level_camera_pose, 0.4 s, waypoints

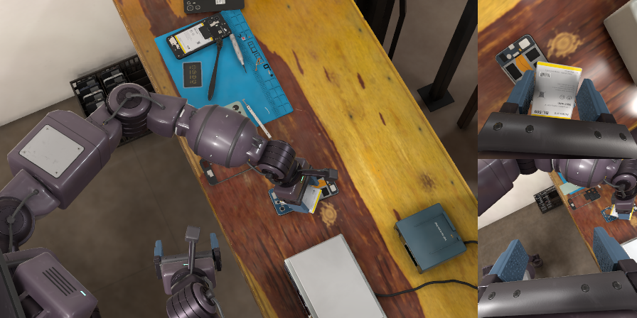R -141 1482 424, -12 60 79, 99 2 14, 94. L 108 1779 638, 40 90 -15, -36 0 -93, 62. Camera 2600, -3 92 38, 100 3 0
R465870356488560579599502514094 L527945409540590485464500407062

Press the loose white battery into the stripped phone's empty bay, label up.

L532946417542590509523500403052
